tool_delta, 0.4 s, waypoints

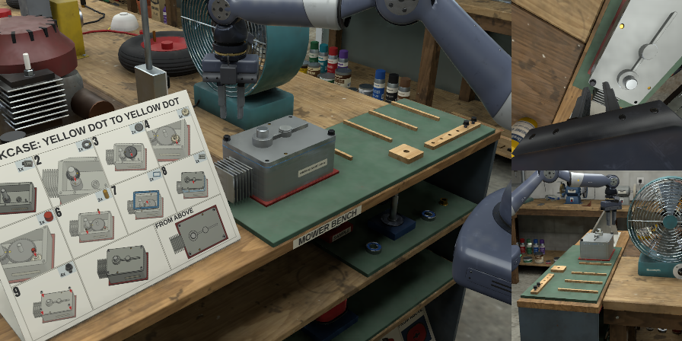R -52 481 1149, 0 100 0, 100 0 -8, 25. Base. Camera 653, 0 48 88, 100 0 0

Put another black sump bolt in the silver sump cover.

R577639495501500476500 B500500500
